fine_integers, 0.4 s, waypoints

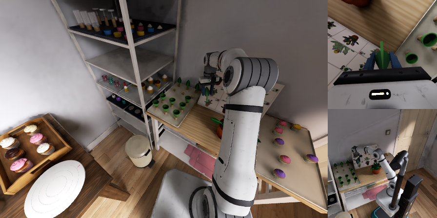R 654 102 162, -6 -17 -98, -36 92 -14, 41. Base. Camera -2 177 641, 64 23 -74, 34 -94 0
65414,10160,16193,5500,-29934,2376,4065,0,0,0

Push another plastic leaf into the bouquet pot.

59361,4481,16767,9009,-25458,2745,3068,-11,-1,-7
